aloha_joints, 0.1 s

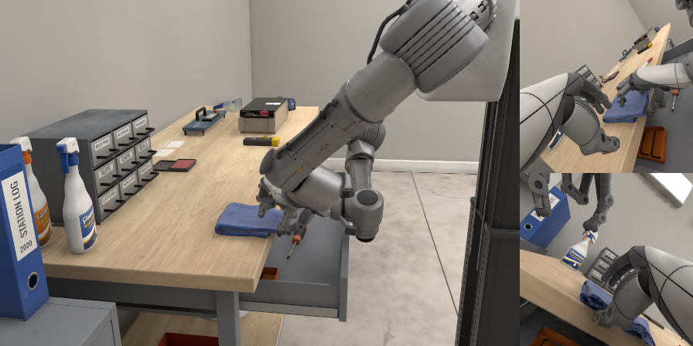R joints 30 -6 -99 63 -55 -93 115, 468 186 187, 79 2 -62, 62 1 79, 52, tips 13 17 134, 26 84 135, 7 85 135, -11 44 71. L joints 34 86 -77 110 -152 -20 -145, 441 299 257, 28 -38 -88, -52 72 -47, 51, tips 13 -17 134, 26 -85 136, 7 -84 135, -11 -44 71. Torso joints 924. Camera 282 1288 688, 18 -93 -32, -98 -18 -3
[0.602, 1.506, -1.340, 1.920, -2.658, -0.349, -2.531, 0.49, 0.013, -0.017, 0.134, 0.026, -0.085, 0.136, 0.007, -0.084, 0.135, -0.011, -0.044, 0.071, 0.527, -0.105, -1.729, 1.094, -0.966, -1.626, 2.015, 0.50, 0.013, 0.017, 0.134, 0.026, 0.084, 0.135, 0.007, 0.085, 0.135, -0.011, 0.044, 0.071, 0.924]

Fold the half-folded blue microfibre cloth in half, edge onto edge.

[0.601, 1.506, -1.340, 1.920, -2.658, -0.349, -2.531, 0.50, 0.013, -0.017, 0.134, 0.025, -0.085, 0.136, 0.007, -0.085, 0.135, -0.011, -0.044, 0.071, 0.525, -0.089, -1.746, 1.108, -0.975, -1.610, 2.022, 0.50, 0.013, 0.016, 0.134, 0.026, 0.085, 0.135, 0.007, 0.086, 0.135, -0.011, 0.044, 0.071, 0.924]
